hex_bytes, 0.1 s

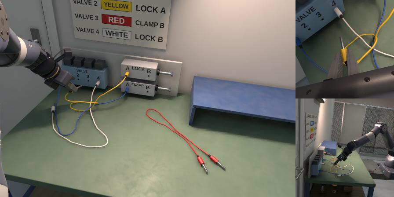R -266 462 728, 30 81 50, 85 0 -52, 12. Base. Camera 555, 3 56 83, 100 -6 0

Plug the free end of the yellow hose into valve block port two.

82C7708368757FD74BFFB800800800
